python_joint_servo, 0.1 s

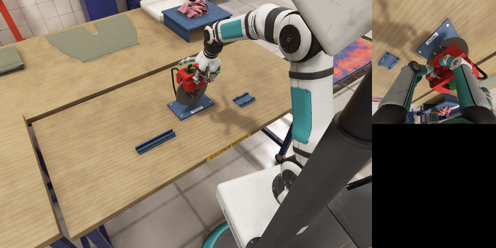R joints -6 20 100 1 42 -3, 658 66 218, 30 4 -95, 94 14 30, 150, tips 0 -15 146, 31 -11 150, 69 94 130, -69 95 130, -37 -10 152. Torso joints 625. Base. Camera -167 412 892, 64 -20 -74, -32 -95 -2
arm.servo_j([-0.103, 0.351, 1.752, 0.020, 0.734, -0.056])
arm.gripper.move(0.150)
arm.move_thumb(0.000, -0.015, 0.146)
arm.move_index(0.031, -0.011, 0.150)
arm.move_middle(0.069, 0.094, 0.130)
arm.move_ring(-0.069, 0.095, 0.130)
arm.move_little(-0.037, -0.010, 0.152)
torso.move(0.625)
base.move(0.000, 0.000, 0.000)

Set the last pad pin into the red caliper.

arm.servo_j([-0.104, 0.353, 1.745, 0.021, 0.730, -0.055])
arm.gripper.move(0.135)
arm.move_thumb(0.000, -0.006, 0.144)
arm.move_index(0.040, -0.014, 0.151)
arm.move_middle(0.068, 0.094, 0.130)
arm.move_ring(-0.069, 0.095, 0.129)
arm.move_little(-0.047, -0.013, 0.153)
